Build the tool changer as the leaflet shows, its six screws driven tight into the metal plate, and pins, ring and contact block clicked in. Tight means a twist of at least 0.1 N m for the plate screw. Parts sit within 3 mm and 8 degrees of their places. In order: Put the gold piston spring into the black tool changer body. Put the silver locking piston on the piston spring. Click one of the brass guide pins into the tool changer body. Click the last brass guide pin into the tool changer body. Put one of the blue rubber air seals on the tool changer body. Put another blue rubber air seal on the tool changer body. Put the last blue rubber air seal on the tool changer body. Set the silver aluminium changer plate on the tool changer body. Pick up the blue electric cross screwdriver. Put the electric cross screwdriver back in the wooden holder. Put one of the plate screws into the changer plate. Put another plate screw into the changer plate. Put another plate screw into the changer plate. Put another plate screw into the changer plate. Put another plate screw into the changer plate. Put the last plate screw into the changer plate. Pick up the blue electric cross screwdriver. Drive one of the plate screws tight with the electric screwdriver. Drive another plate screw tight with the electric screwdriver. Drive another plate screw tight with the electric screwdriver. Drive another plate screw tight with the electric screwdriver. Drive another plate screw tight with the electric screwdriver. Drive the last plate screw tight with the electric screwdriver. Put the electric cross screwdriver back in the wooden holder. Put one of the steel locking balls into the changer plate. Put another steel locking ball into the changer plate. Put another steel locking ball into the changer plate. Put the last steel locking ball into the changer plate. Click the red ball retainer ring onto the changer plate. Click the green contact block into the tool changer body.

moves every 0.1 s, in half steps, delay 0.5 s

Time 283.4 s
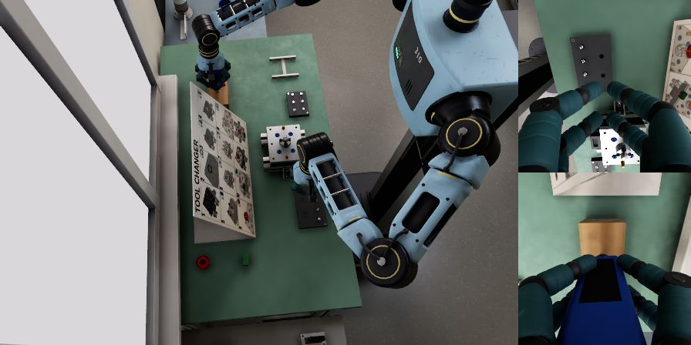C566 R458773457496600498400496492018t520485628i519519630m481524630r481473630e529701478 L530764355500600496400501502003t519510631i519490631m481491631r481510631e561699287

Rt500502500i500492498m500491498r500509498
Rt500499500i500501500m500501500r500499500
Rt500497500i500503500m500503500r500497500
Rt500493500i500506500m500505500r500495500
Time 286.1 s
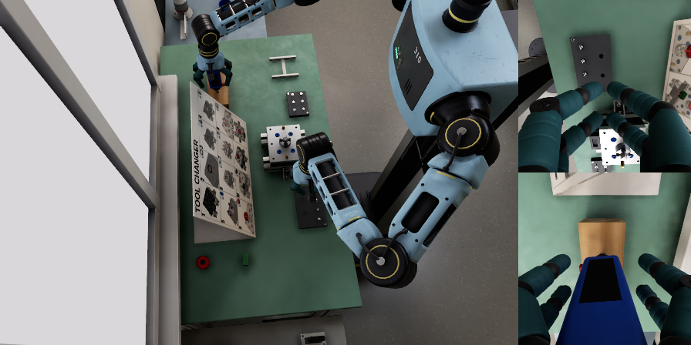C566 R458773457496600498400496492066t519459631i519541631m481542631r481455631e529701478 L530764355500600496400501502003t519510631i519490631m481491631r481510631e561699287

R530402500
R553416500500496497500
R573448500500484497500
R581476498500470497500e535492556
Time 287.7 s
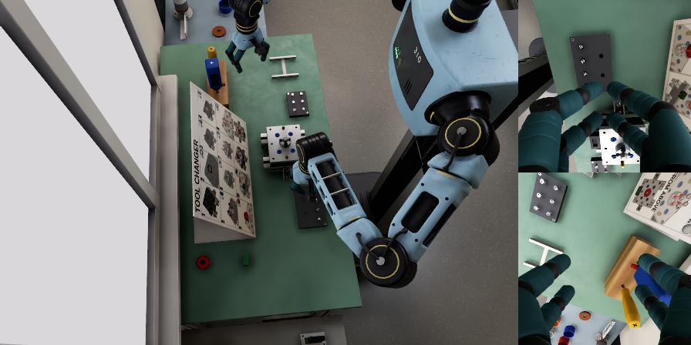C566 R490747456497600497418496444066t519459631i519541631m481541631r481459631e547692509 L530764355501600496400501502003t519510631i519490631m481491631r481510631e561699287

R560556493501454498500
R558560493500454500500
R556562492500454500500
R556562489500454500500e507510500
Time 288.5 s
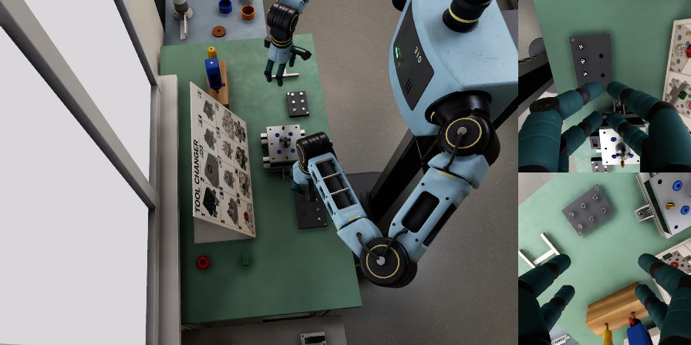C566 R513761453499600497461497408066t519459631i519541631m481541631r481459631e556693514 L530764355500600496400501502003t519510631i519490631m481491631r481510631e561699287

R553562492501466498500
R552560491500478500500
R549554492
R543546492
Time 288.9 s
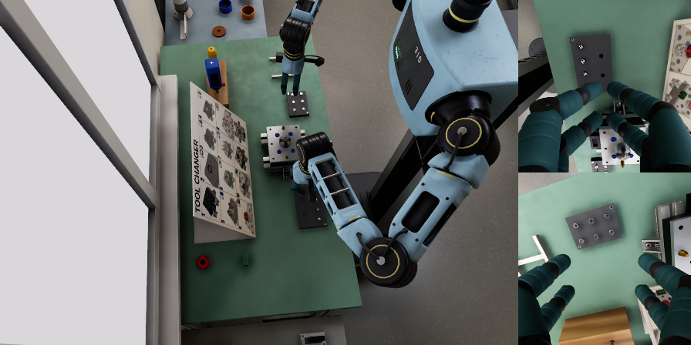C566 R522773450500600497488497401066t519459631i519541631m481541631r481459631e558696514 L530764355500600496400501502003t519510631i519490631m481491631r481510631e561699288

R532534494
R522522497
R514512498
R506504499
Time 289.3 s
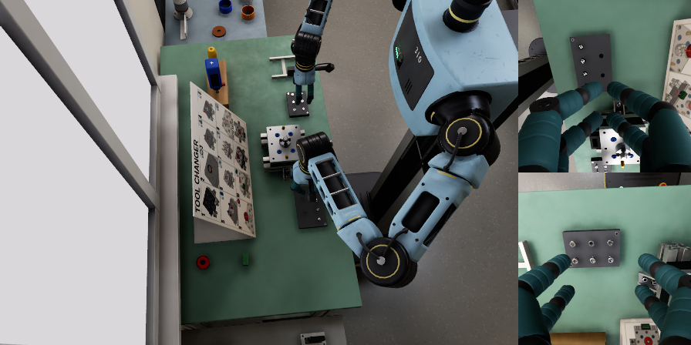C566 R530784449501600497507497400066t519459631i519541631m481541631r481459631e559700512 L530764355500600496400501502003t519510631i519490631m481491631r481510631e561699288

hold
hold
hold
hold
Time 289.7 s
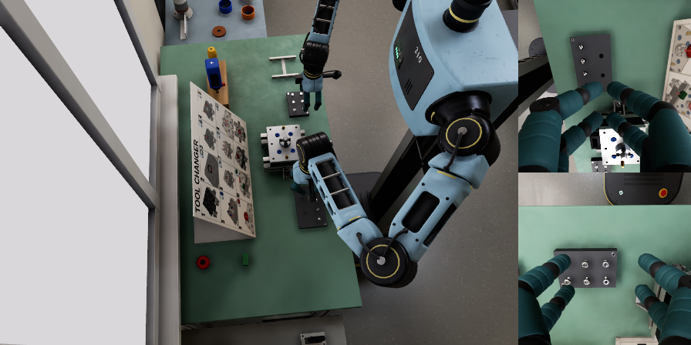C566 R536790448501600497508497400066t519459631i519541631m481541631r481459631e560702512 L530764355500600496400501502003t519510631i519490631m481491631r481510631e561699288

R503502500t500512500i500488500m500488500r500512500
R503508500
R504518498t500512500i500488500m500488500r500512500
R504528498t500512500i500488500m500488500r500512500
R505536496t500512500i500488500m500488500r500512500
R505540496t500508500i500491500m500491500r500509500
R504538498t500508498i500488497m500487497r500512497
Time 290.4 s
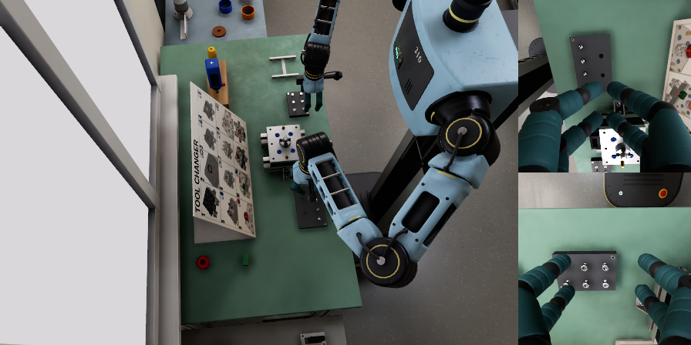C566 R536790448501600497508497400056t519464631i519537631m481537631r481463631e560703511 L530764355500600496400501502003t519510631i519490631m481491631r481510631e561699288

R504534501t500503500i500496500m500496500r500504500
R503530502t500508497i500488496m500488496r500512496
R504524501t500515494i500478490m500478490r500522490
R503516500t500503499i500496499m500496499r500504499
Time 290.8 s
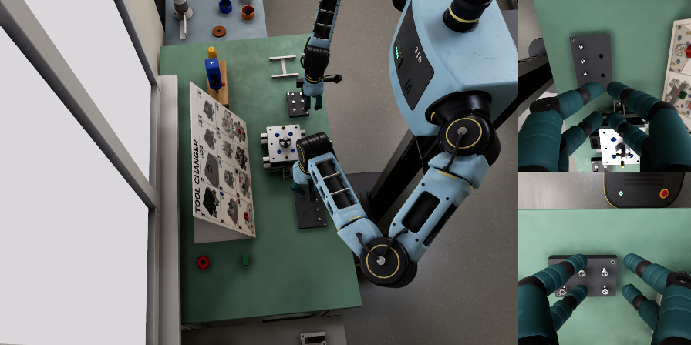C566 R536795447501600497508497400027t519479631i519523631m481523631r481477631e559706509 L530764355500600496400501502003t519510631i519490631m481491631r481510631e561699288

R503510500t500494502i500508503m500508503r500492503
Rt500491504i500512505r500489505
R503506500r500488505
Rr500489505
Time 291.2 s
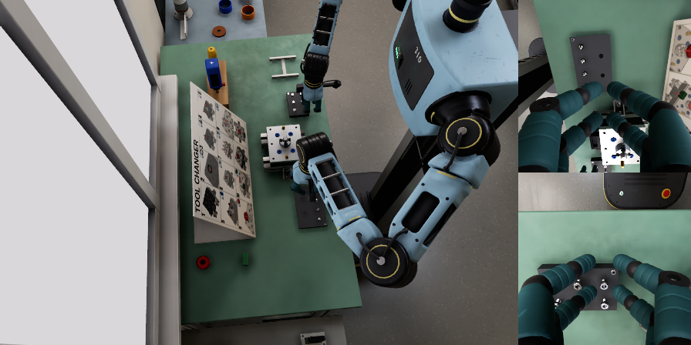C566 R536802447501600497507497400010t519486629i519513629m481513629r481487629e559708508 L530764355500600496400501502003t519510631i519490631m481491631r481510631e561699288

Rr500488505
Rr500487505
Rt500497500i500503500m500503500r500484505
R499500502r500484504
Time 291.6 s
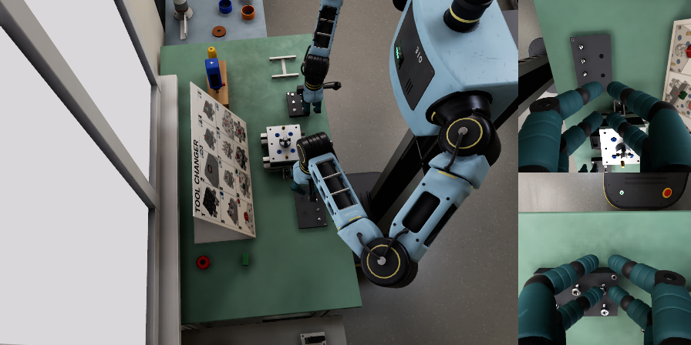C566 R537803447501600497507497400014t519484630i519515630m481515630r481490628e559709507 L530764355500600496400500502003t519510631i519490631m481491631r481510631e561699288

R497490500501500498500r500497500
R497486500r500501499
R499486502r500503499
Rr500503499
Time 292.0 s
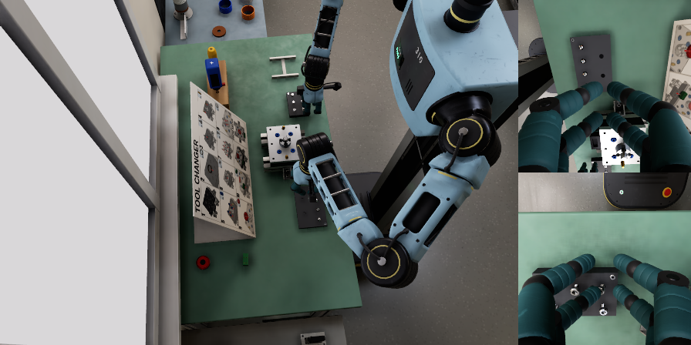C566 R537803447501600498507498400017t519483631i519517631m481517631r481483631e559709507 L530764355500600496400501502003t519510631i519490631m481491631r481510631e561699288

Rr500503499
hold
hold
hold
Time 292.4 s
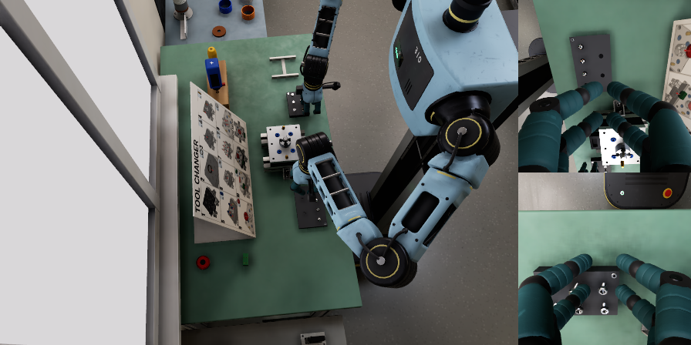C566 R536802447501600498507498400023t519480631i519519631m481520631r481477632e559708507 L530764355500600496400501502003t519510631i519490631m481491631r481510631e561699288

R500500500500504500500t500501500r500501500
R500500500500508500500t500505498i500494498m500494498r500506498
R500500497500518500500t500501500i500500501m500500501r500501500
R501500496500526500500t500505498i500493498m500493498r500507498
R501498496500534500500t500498501i500502501m500502501r500498501
R499498494500538500500t500499501i500501501m500501501r500499501
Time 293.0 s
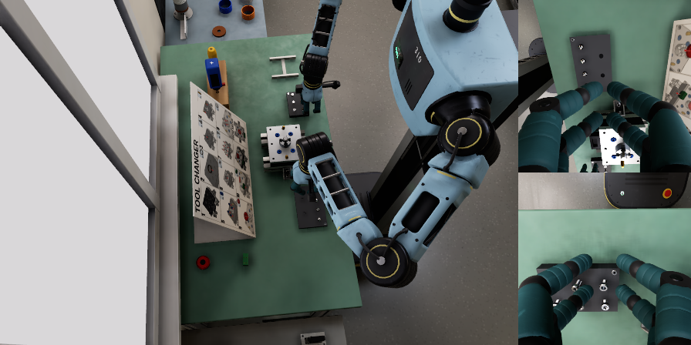C566 R536801447501600498507498400023t519480631i519519631m481520631r481480631e559708508 L530764355500600496400501502003t519510631i519490631m481491631r481510631e561699288

R500498493499540502500i500503501
R500500493499540502500
R500500493499540502500
R499500494500540500500
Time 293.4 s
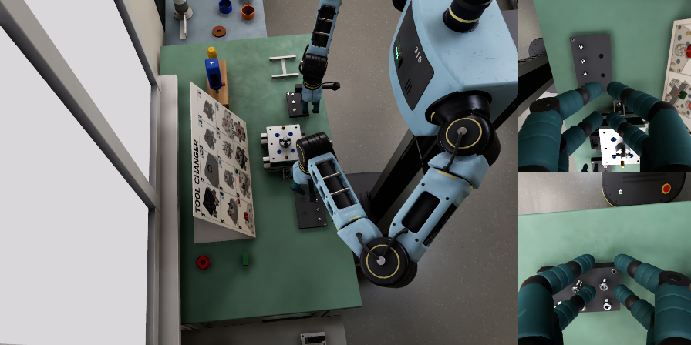C566 R536801447501600498496498400016t519484630i519516630m481516630r481484630e560709507 L530764355500600496400501502003t519510631i519490631m481491631r481510631e561699288

R499500494500540500500e498504496
R501500496500538500500
R501502496500534500500
R501504496500526500500
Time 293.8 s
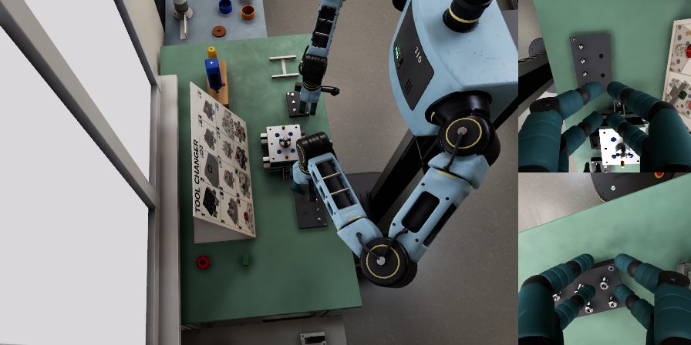C566 R535801446500600497472497404020t519482631i519518631m481518631r481482631e561710507 L530764355500600496400501502003t519510631i519490631m481491631r481510631e561699288

R501508496500516500500
R501510498
R501510498
hold
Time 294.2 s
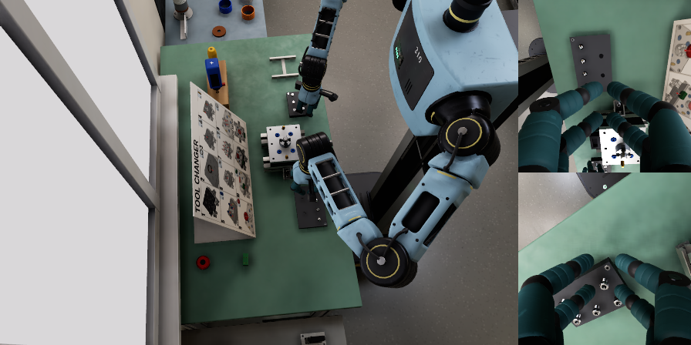C566 R535801446500600497450497413020t519482631i519518631m481518631r481482631e561711506 L530764355500600496400501502003t519510631i519490631m481491631r481510631e561699288

R503504500
hold
R502502501
hold
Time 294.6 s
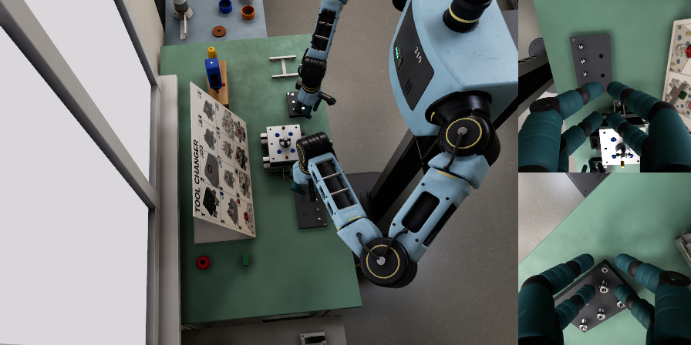C566 R535803446500600497442498418020t519482631i519518631m481518631r481482631e561712505 L530764355500600496400501502003t519510631i519490631m481491631r481510631e561699288

hold
Rt500506500i500495500m500494500r500505500
hold
Rt500506500i500495500r500505500
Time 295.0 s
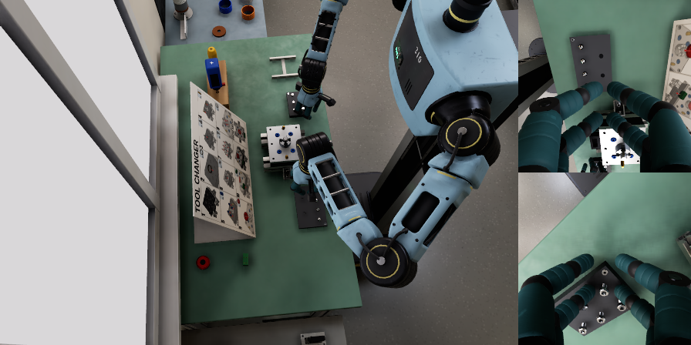C566 R535804445500600497442497418020t519482631i519518631m481518631r481482631e561713505 L530764355500600496400501502003t519510631i519490631m481491631r481510631e561699288

Rt500506500i500495500m500494500r500505500
Rt500506500i500495500m500494500r500505500
Rt500506500i500495500r500505500
Rt500505500i500495500m500499500r500501500
Ri500495500m500500499r500500499
R503502500500502500500i500499500m500497499r500503499
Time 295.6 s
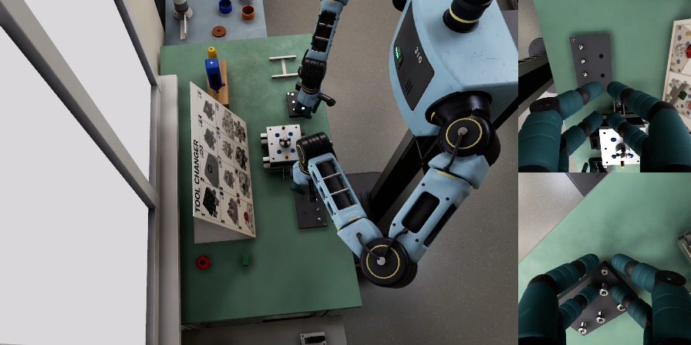C566 R535804445500600497442497418009t519488631i519514631m481513631r481486631e561713505 L530764355500600496400501502003t519510631i519490631m481491631r481510631e561699288

Rt500504498i500494497m500491497r500508497
Rt500507496i500490495m500486495r500513495
Rt500509495i500487493m500484493r500515493
Ri500488494m500486494
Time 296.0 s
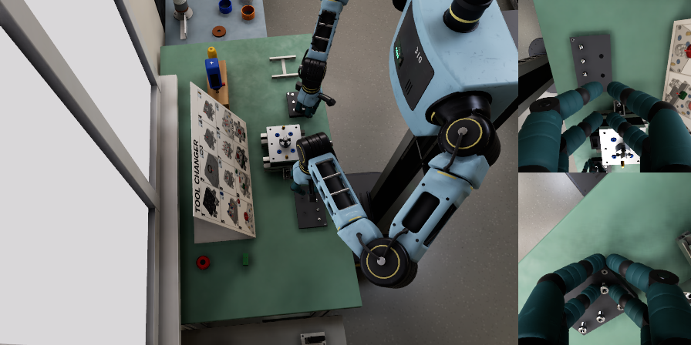C566 R535803445499600497442497418000t519495632i519508632m481512632r481488632e561713505 L530764355500600496400501502003t519510631i519490631m481491631r481510631e561699288

hold
Rr500510496
R504498498500500500500
hold
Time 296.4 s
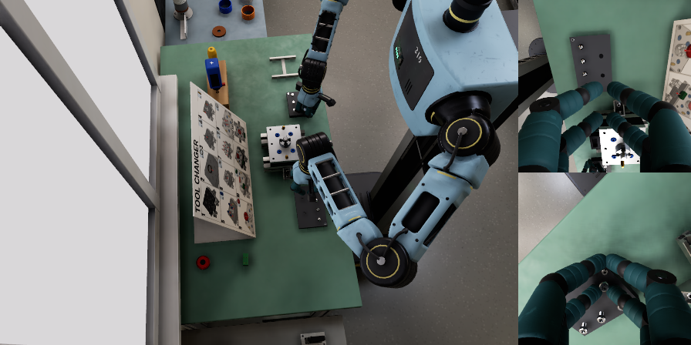C566 R535804446499600497442497419000t519496631i519507631m481508631r481491630e561713505 L530764355500600496400501502003t519510631i519490631m481491631r481510631e561699288

hold
Ri500488494
R503500500
hold
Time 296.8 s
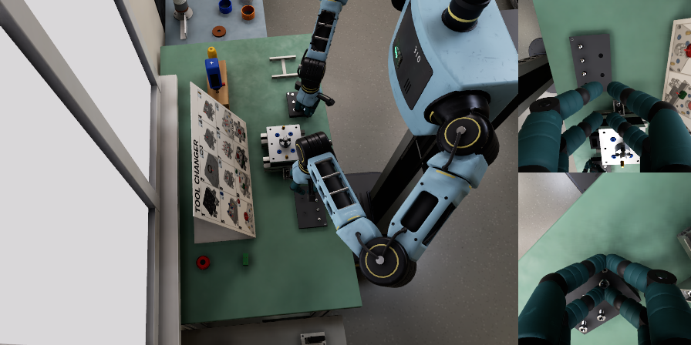C566 R535804446499600497442497419000t519496631i519507631m481504629r481495629e561713505 L530764355501600496400501502003t519510631i519490631m481491631r481510631e561699287

hold
hold
R503498500
hold
hold
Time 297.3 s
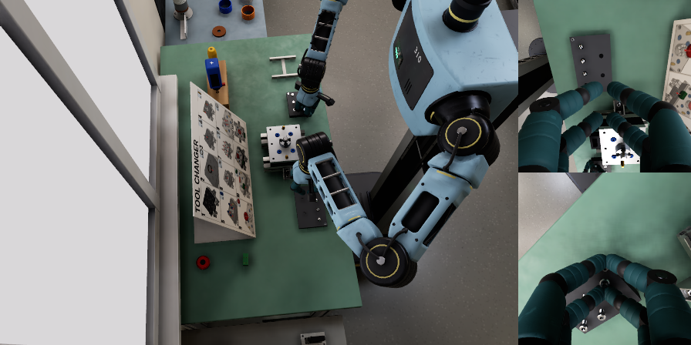C566 R534804446499600498442497419000t519496631i519507631m481504629r481495629e561712505 L530764355501600496400501502003t519510631i519490631m481491631r481510631e561699287

hold
hold
Rt500506497i500489495m500493497r500507497
Rt500499498i500497497m500500499r500500499
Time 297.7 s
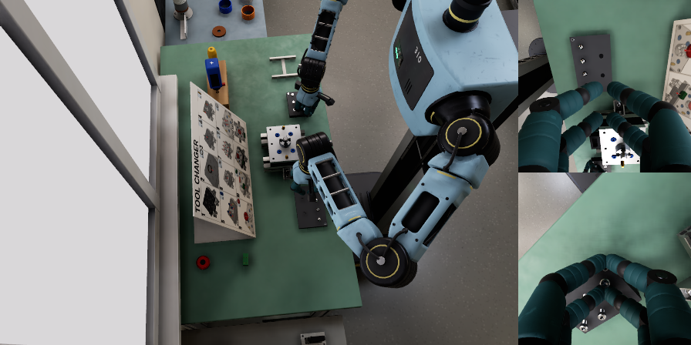C566 R534803446499600497442497419000t519496631i519507631m481504629r481496629e561712506 L530764355500600496400501502003t519510631i519490631m481491631r481510631e561699287

Rt500490500i500507500m500510501r500490501
Rt500487501i500511501m500513502r500487502
Rt500489501m500513502
Rm500508501
R500500500i500503500m500503500
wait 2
